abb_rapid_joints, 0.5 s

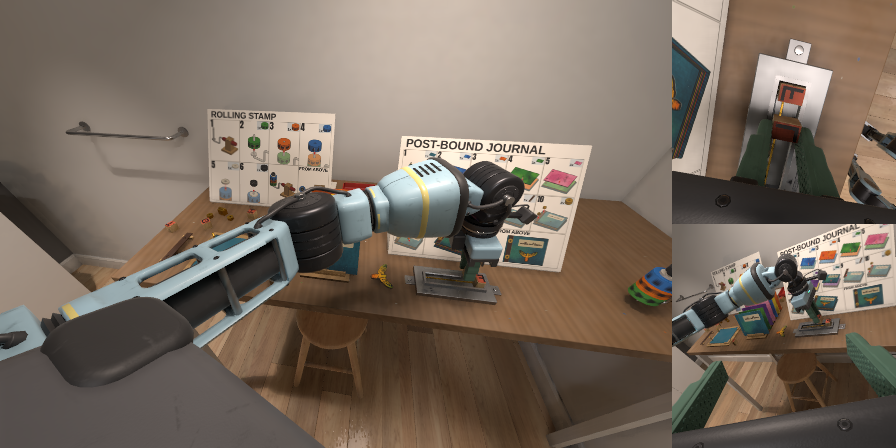R joints 30 49 63 143 -60 87 12, 295 -319 320, 62 73 -28, 71 -68 -21, 110. L joints 107 -2 -74 50 -104 87 -19, 623 -40 52, 6 -16 -99, -93 -36 0, 23. Torso joints 406. Base. Head 30 40. Camera 187 43 463, 67 38 -64, 50 -87 0
T_ROB_R: MoveAbsJ [30.5,49.1,62.9,143.0,-59.9,87.0,12.5], vmax, fine, tool0;
T_ROB_R: g_MoveTo 110.0;
T_ROB_L: MoveAbsJ [107.4,-2.4,-74.3,49.8,-104.3,87.0,-18.8], vmax, fine, tool0;
T_ROB_L: g_MoveTo 22.9;
Set_torso [405.9];
Set_base [0.0,0.0,0.0];
Set_head [30.0,39.8];

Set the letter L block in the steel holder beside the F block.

T_ROB_R: MoveAbsJ [30.5,49.1,62.8,143.0,-59.9,86.9,12.5], vmax, fine, tool0;
T_ROB_L: MoveAbsJ [107.2,-4.9,-74.5,45.4,-104.3,85.9,-20.1], vmax, fine, tool0;
T_ROB_L: g_MoveTo 0.0;
Set_base [0.0,0.1,0.0];
Set_head [29.9,39.9];
